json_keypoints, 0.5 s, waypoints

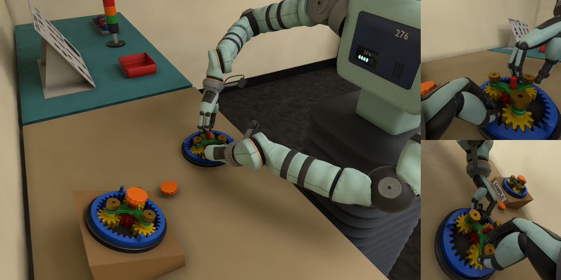R 406 -259 52, -1 0 -100, 80 60 -1, 20, tips 13 23 105, 18 55 106, 4 58 106. L 430 -175 16, -29 -63 -72, -90 43 -2, 0, tips 12 -34 103, 13 -49 105, 5 -37 62. Base. Camera 765 490 620, -35 -72 -60, -90 44 0
{"right": {"points": [407.1, -258.4, 172.2, 390.2, -270.7, 52.3, 422.5, -246.5, 52.1], "thumb": [12.6, 23.2, 104.9], "index": [18.0, 54.7, 105.5], "middle": [3.8, 57.5, 106.0]}, "left": {"points": [464.7, -99.3, 102.5, 421.2, -170.5, 15.7, 439.3, -179.2, 16.0], "thumb": [11.9, -33.7, 103.1], "index": [13.3, -48.8, 105.1], "middle": [5.0, -36.9, 62.4]}, "base": [0.0, 0.0, 0.000]}

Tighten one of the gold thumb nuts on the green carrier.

{"right": {"points": [407.2, -259.2, 170.8, 398.1, -264.3, 50.9, 415.7, -254.9, 50.8], "thumb": [14.6, 40.8, 97.9], "index": [16.9, 44.3, 100.8], "middle": [3.8, 50.9, 102.1]}, "left": {"points": [465.8, -102.1, 93.6, 418.5, -170.1, 5.8, 440.9, -181.2, 5.9], "thumb": [7.2, -25.0, 105.7], "index": [11.6, -50.8, 106.2], "middle": [5.0, -36.0, 62.5]}, "base": [0.0, 0.4, 0.000]}
